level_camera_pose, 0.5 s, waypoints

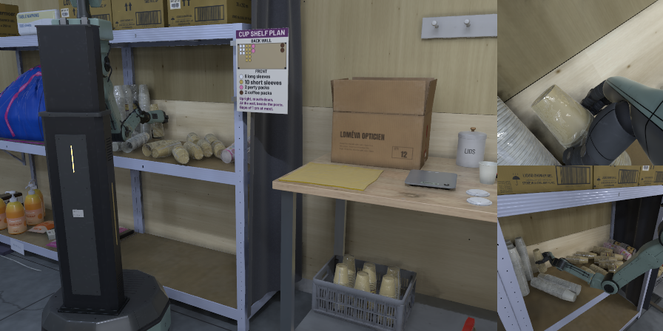R -596 347 2804, -24 32 92, 95 -11 29, 62, tips 19 16 149, 28 96 150, 5 97 150, -16 97 145. Base. Camera 1326, 0 23 97, 100 1 0
R351587951476532592595489529062t500500500i500500500m500500500r500500500 B500500500

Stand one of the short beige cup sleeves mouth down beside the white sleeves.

R348591956475526593596497526047t502541490i500476496m500486497r500494499
